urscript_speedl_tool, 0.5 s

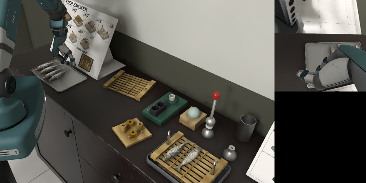R -288 633 1062, 60 80 -1, -80 60 0, 1, tips 50 27 120, 20 47 120, 5 40 64. Base. Camera 1597, 0 60 80, 100 -1 0

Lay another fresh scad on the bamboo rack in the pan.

speedl(in_tool([-0.066, 0.106, -0.042, 0.00, -0.59, -0.76]), a=5)
rq_move(251)
set_thumb([0.000, 0.000, 0.000])
set_index([0.000, 0.000, 0.000])
set_middle([0.000, 0.000, 0.000])
set_base([0.000, 0.000, 0.000])
